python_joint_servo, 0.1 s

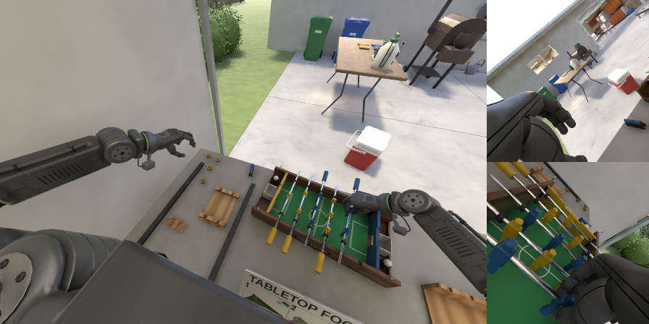R joints 41 51 -53 81 94 -57 -67, 530 -253 92, 10 -1 -99, 25 97 1, 9, tips 13 28 105, 21 48 106, 5 50 105, -9 36 47, -19 35 43. L joints 102 107 -112 129 74 -23 7, 432 358 291, 38 -14 -91, -86 32 -41, 35, tips 13 -16 104, 20 -63 106, 5 -63 105, -8 -33 56, -18 -33 50. Torso joints 793. Base. Camera 126 29 681, 62 24 -75, 36 -93 0
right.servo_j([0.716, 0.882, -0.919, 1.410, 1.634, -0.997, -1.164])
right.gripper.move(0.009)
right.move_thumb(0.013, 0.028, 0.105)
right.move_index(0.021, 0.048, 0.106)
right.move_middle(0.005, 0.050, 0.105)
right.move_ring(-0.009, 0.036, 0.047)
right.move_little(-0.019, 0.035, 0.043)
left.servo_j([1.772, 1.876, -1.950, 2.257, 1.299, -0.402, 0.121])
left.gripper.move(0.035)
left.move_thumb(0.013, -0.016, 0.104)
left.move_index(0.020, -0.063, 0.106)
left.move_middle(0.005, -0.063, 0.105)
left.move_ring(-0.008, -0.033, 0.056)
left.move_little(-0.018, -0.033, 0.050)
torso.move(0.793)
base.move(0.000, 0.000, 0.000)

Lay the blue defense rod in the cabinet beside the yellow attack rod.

right.servo_j([0.727, 0.869, -0.923, 1.386, 1.641, -1.023, -1.189])
right.gripper.move(0.000)
right.move_thumb(0.016, 0.049, 0.097)
right.move_index(0.018, 0.038, 0.102)
right.move_middle(0.005, 0.040, 0.101)
right.move_little(-0.018, 0.036, 0.043)
left.move_little(-0.017, -0.033, 0.050)
